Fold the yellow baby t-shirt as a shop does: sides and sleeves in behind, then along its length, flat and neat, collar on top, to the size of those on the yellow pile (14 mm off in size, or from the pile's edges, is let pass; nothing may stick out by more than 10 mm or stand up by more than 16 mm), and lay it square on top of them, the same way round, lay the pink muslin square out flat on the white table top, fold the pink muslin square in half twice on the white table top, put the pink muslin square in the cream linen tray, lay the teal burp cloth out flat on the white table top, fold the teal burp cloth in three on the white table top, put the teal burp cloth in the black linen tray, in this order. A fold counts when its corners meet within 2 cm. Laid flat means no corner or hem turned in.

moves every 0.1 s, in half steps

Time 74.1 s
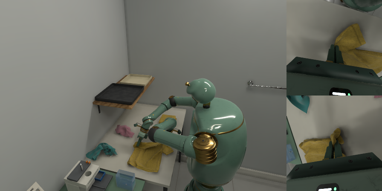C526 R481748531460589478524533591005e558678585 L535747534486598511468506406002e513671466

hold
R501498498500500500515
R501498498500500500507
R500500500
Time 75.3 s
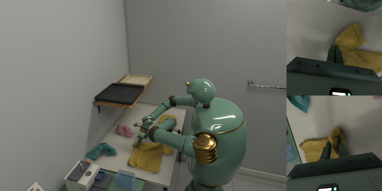C526 R481748531460589478524533591034e558678585 L535747534486598511468506406002e513670466

hold
hold
hold
R502496501
R502492501503500499500
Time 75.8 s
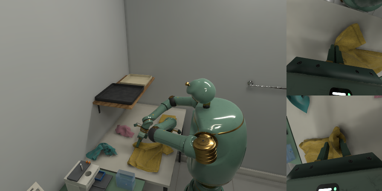C526 R481748531460589478524533591035e558678585 L535747534486598511468506406002e513670466

R503484502
R502476504504502498500
R503468507505502496500
R503464507508500495500
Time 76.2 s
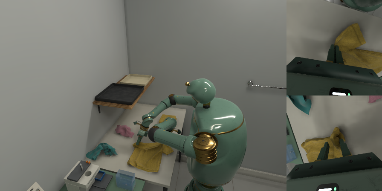C526 R481744532461590481525530592035e557675586 L535747534486598511468506406002e513670466

R503460507509500494500
R504456505509502494500
R506454506509502494500
R506456506509500494500
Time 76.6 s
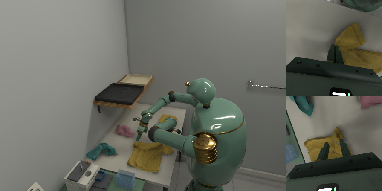C526 R482734534465593488527523594035e555668586 L535747534486598511468506406002e513670466

R505460508506500494500
R503462507506502494500
R503468507508502495500
R503474502505500496500
